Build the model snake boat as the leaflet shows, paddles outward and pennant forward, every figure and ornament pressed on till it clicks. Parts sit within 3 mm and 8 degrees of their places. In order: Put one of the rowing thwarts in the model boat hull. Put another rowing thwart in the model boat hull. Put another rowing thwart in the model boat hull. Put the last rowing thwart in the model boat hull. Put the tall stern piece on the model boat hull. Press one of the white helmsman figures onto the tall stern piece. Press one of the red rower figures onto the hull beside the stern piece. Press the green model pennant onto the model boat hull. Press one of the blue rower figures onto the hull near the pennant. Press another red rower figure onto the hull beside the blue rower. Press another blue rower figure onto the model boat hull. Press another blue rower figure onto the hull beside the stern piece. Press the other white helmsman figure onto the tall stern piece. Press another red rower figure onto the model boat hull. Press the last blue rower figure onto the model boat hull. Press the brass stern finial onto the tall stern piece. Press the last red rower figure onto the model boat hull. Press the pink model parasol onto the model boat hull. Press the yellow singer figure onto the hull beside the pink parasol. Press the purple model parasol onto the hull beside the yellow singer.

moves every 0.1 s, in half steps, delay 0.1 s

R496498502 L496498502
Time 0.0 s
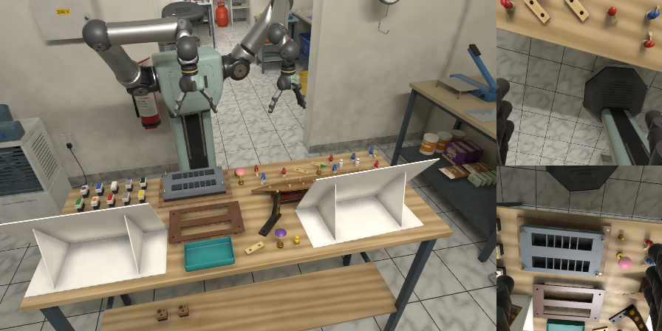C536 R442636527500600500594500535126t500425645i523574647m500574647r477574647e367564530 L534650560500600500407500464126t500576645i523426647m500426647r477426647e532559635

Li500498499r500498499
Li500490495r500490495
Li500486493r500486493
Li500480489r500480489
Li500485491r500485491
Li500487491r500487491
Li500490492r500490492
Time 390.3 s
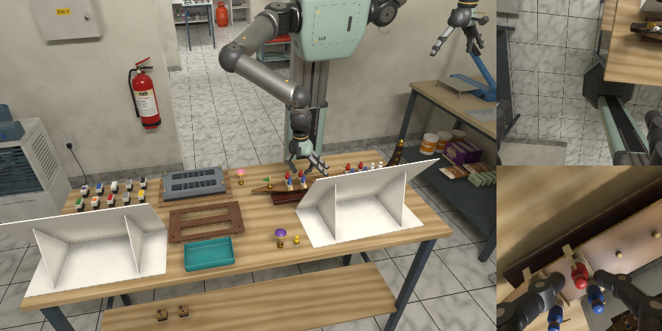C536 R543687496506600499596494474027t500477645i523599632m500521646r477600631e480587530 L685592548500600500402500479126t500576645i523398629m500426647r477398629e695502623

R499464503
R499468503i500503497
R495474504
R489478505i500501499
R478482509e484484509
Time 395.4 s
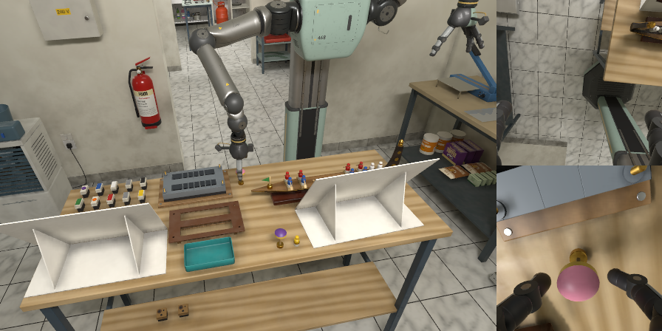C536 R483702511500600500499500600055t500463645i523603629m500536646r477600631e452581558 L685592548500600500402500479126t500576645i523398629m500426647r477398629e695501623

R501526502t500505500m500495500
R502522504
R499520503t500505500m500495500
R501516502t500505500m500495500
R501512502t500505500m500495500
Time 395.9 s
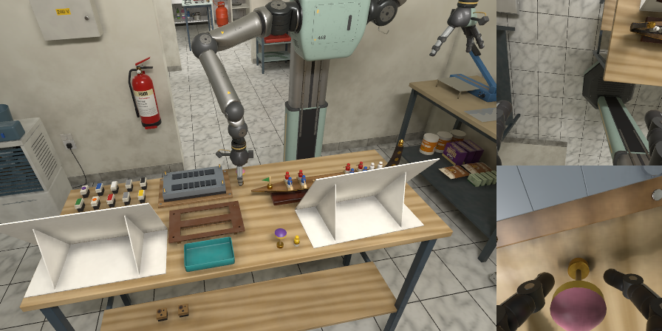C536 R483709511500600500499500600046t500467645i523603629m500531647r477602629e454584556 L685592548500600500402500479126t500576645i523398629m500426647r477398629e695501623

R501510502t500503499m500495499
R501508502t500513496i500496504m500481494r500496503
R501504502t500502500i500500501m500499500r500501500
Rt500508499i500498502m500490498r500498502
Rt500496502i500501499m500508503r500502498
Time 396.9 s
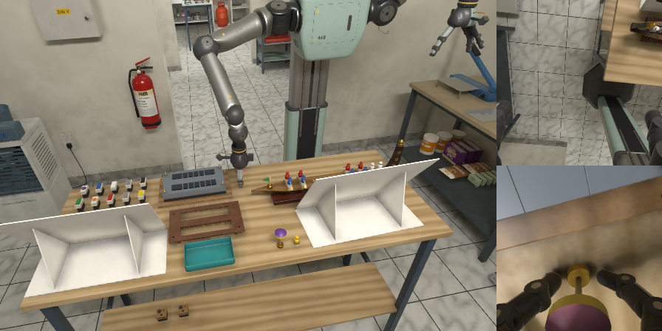C536 R483711511500600500499500600032t500474645i523601631m500524647r477602629e454585555 L685592548500600500402500479126t500576645i523398629m500426647r477398629e695501623

Rt500505500m500494500
Rt500505500m500495500
Rm500495500
Rt500505500m500494500
Rt500503499i500502498m500493498r500500501
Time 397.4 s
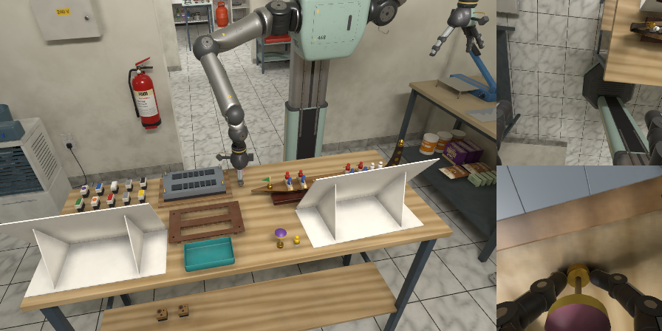C536 R483711511500600500499500600020t500479645i523601631m500517647r477602629e454585555 L685592548500600500402500479126t500576645i523398629m500426647r477398629e695501623

Rt500510496i500499501m500483493r500498502
Rt500517492i500496503m500473486r500494505
R501500502t500518492i500493505m500472485r500494505
Rt500519492i500493506m500472486r500494505
Rt500516494i500493505m500475488r500494505
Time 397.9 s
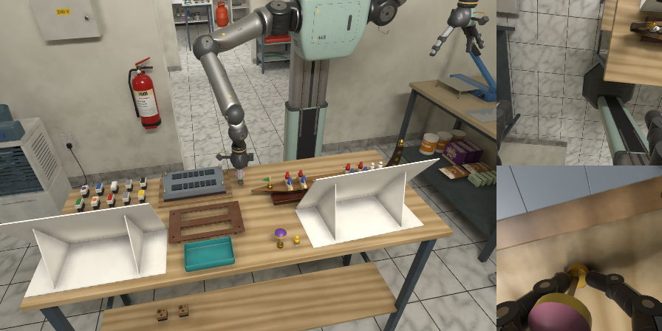C536 R483711511500600500499500600003t500487642i523594636m500508643r477597634e454585555 L685592548500600500402500479126t500576645i523398629m500426647r477398629e695501623

Ri500493504m500480490r500493505
Rt500512496i500493504r500493505
Ri500493504m500480490r500493504
R500504504i500493504r500493504
Ri500493504m500479489r500493504
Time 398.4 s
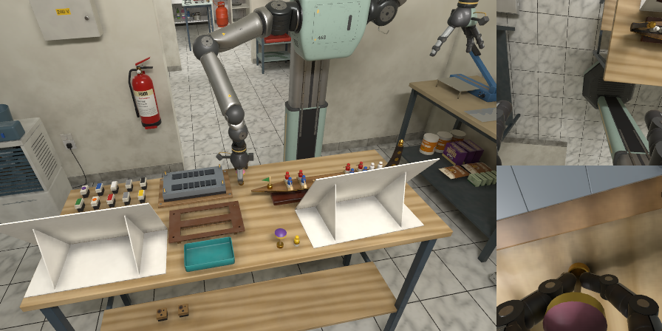C536 R483711511500600500499500600001t500489642i523584642m500508644r477587641e454585555 L685592548500600500402500479126t500576645i523398629m500426647r477398629e695501623

Rr500493504
hold
hold
R500500504
R500496504
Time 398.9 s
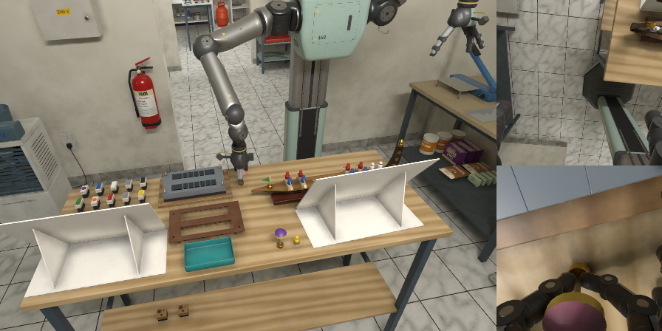C536 R483710511500600500499500600001t500488642i523580645m500507644r477580644e454585555 L685592548500600500402500479126t500576645i523398629m500426647r477398629e695501623

R500492504t500513495i500499500m500479489r500498500
R499486503
R501478502
R503474501t500514494i500499500m500478488r500499500
R503472501
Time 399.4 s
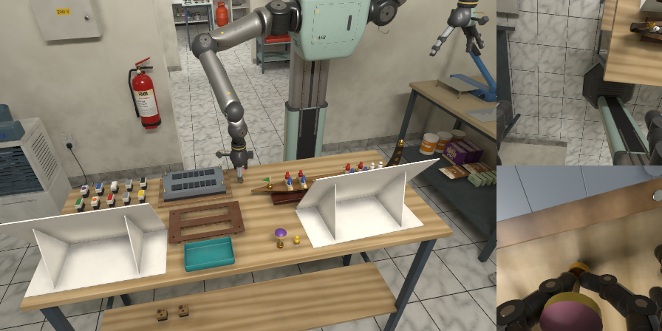C536 R483707512499600500499500600001t500489643i523578645m500507644r477578645e453583557 L684592548500600500402500479126t500576645i523398629m500426647r477398629e695501623

R503474501
R501484502
R501492502
hold
hold
R501494502
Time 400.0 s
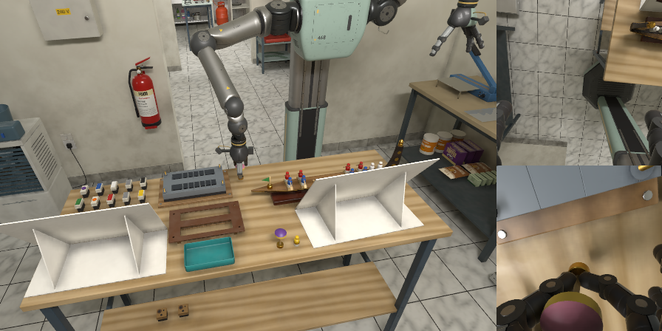C536 R483703511500600500499500600001t500489643i523577645m500507644r477577645e452582558 L685592548500600500402500479126t500576645i523398629m500426647r477398629e695501623

R501486502
R501474502
R501466502
R501460502
R502456504
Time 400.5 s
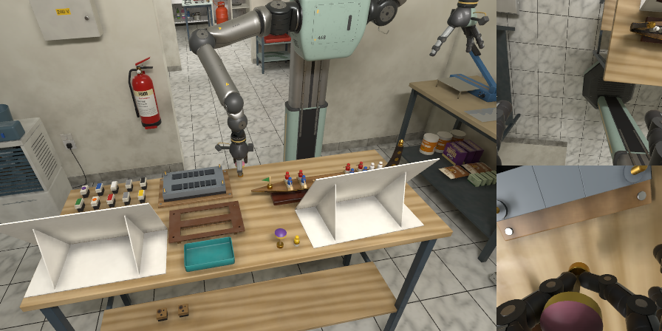C536 R483697511500600500499500600001t500489643i523577645m500507644r477577645e450579561 L685592548500600500402500479126t500576645i523398629m500426647r477398629e695501623

R509462505
R519468503500498500500
R533472506
R542476508500498500500e505492487
R555476508498498501500e511492478
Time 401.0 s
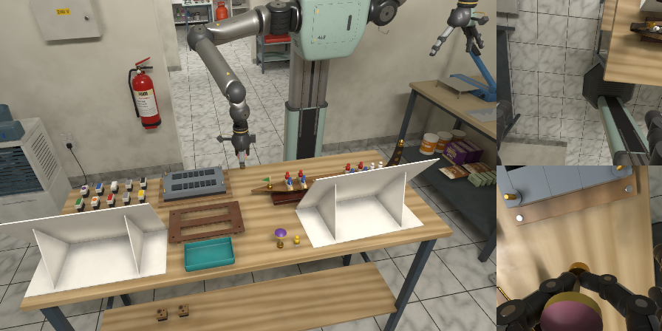C536 R488689512500600500498500600001t500489643i523577645m500507644r477577645e449577561 L684592548500600500402500479126t500576645i523398629m500426647r477398629e695501623

R561478507498498501500
R565482510500498500500
R567482511499496498500
R568484509497496499500
R565486506
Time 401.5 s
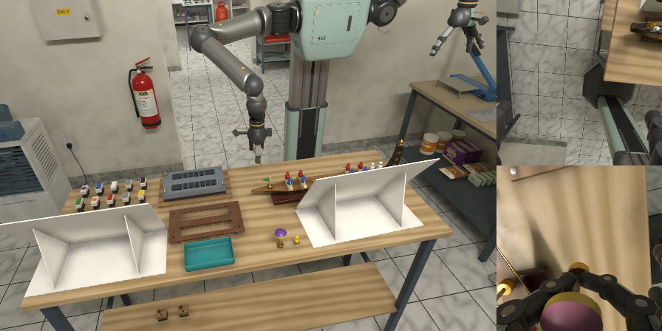C536 R505683514500600498495502600001t500489643i523577645m500507644r477577645e454577554 L685592548500600500402500479126t500576645i523398629m500426647r477398629e695502623

R561488505500498500500
R558490504499498498500
R555492503497498499500e530498464
R553492502498498501500
R556490499498496501500
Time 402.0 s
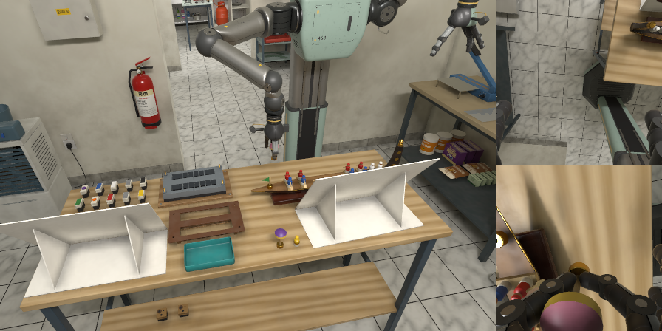C536 R521681515500600497494503600001t500489643i523577645m500507644r477577645e462577544 L685592548500600500402500479126t500576645i523398629m500426647r477398629e695501623

R558492500
R558492500497498499500
R558492500497498499500
R558492500
R558492498500496500500
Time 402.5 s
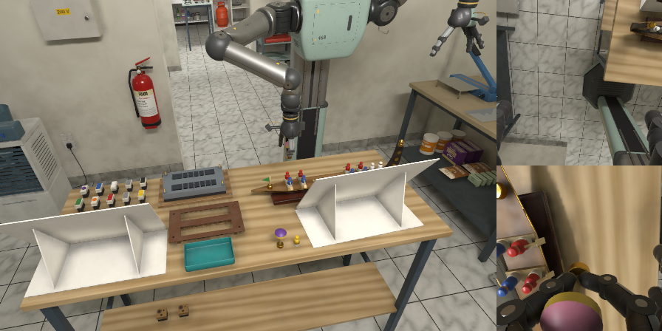C536 R537679514500600495491505599001t500489643i523577645m500507644r477577645e473579534 L685592548500600500402500479126t500576645i523398629m500426647r477398629e695501623

R557492496e552498463
R557492492497498499500e553496465
R556494490497498499500
R553494493497496499500
R553494493
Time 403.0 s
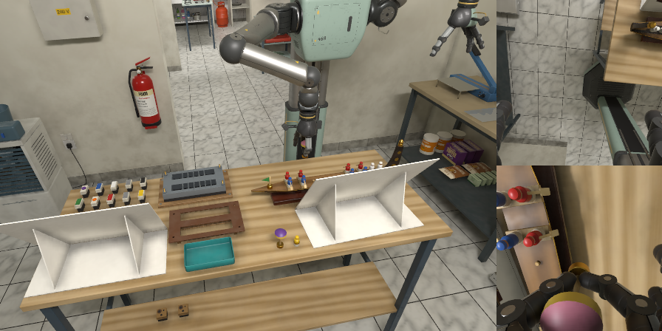C536 R552678512501600494488506599001t500489643i523577645m500507644r477577645e486579526 L685592548500600500402500479126t500576645i523398629m500426647r477398629e695502623

R550496490498498501500e557492474
R549496488498498501500e558480474
R549498486497498499500e552484479
R548500485
R549500482499498498500
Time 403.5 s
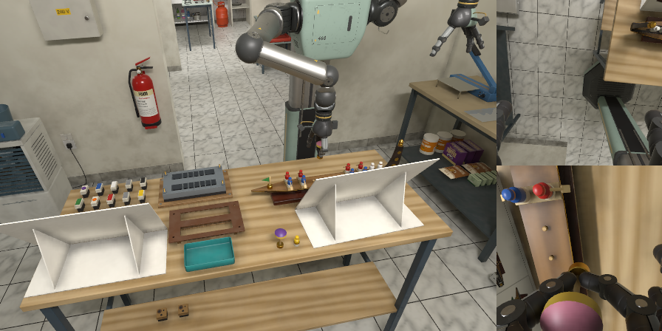C536 R567677508501600493486508599001t500489643i523577645m500507644r477577645e500576520 L685593548500600500402500479126t500576645i523398629m500426647r477398629e695502623

R548508476
R546516470
R542524472
R536530477
R522534485
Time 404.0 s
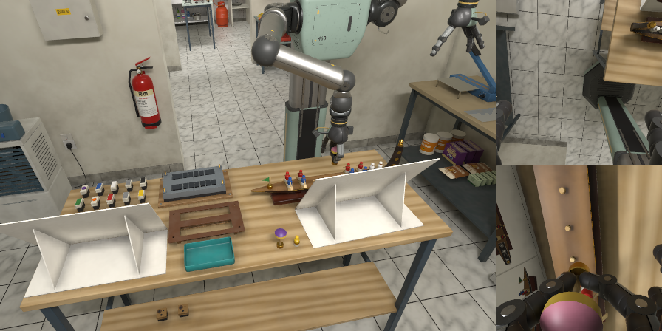C536 R580682501501600493486507599001t500489643i523577645m500507644r477577645e514580517 L685592548500600500402500479126t500576645i523398629m500426647r477398629e695502623

R508536494
R500536500
R497534503
R496524502
R496514502
